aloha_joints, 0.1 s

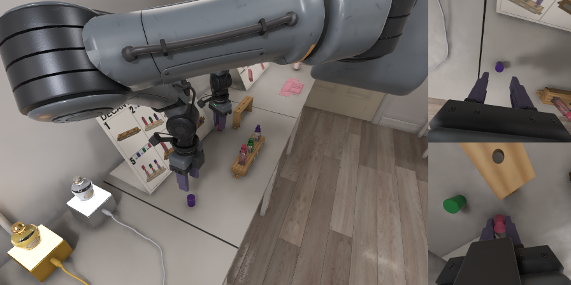R joints 78 24 -125 90 -50 -11 -90, 421 -151 827, 0 0 -100, -91 41 0, 25. L joints 86 50 -125 122 -58 -21 -23, 323 246 913, 0 0 -100, 1 -100 0, 46. Torso joints 616. Camera 46 624 1440, 35 -68 -64, -89 -46 0
[1.506, 0.870, -2.176, 2.129, -1.010, -0.364, -0.399, 0.49, 1.362, 0.412, -2.178, 1.574, -0.879, -0.193, -1.570, 0.26, 0.616]

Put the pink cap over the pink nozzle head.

[1.506, 0.869, -2.176, 2.128, -1.010, -0.364, -0.399, 0.49, 1.382, 0.423, -2.170, 1.607, -0.897, -0.195, -1.554, 0.19, 0.616]
